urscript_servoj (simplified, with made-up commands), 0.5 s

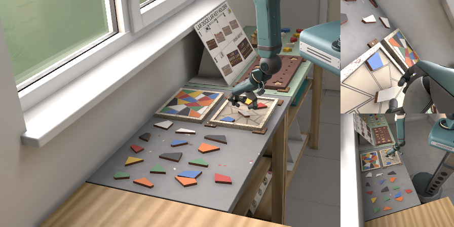R joints -24 74 110 -43 -19, 486 189 33, 13 -16 -98, 78 63 0, 19, tips 17 23 107, 17 71 108, 6 43 74. Torso joints 816. Base. Camera -1030 974 866, 85 -28 -44, -34 -94 -8
servoj([-0.4118, 1.2935, 1.9201, -0.7487, -0.3363])
rq_move(204)
set_thumb([0.017, 0.023, 0.107])
set_index([0.017, 0.071, 0.108])
set_middle([0.006, 0.043, 0.074])
set_torso([0.816])
set_base([0.000, 0.000, 0.0000])

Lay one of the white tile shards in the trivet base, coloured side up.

servoj([-0.4368, 1.3377, 1.9304, -0.8946, -0.6675])
set_thumb([0.016, 0.023, 0.107])
set_index([0.016, 0.071, 0.108])
set_middle([0.006, 0.044, 0.074])
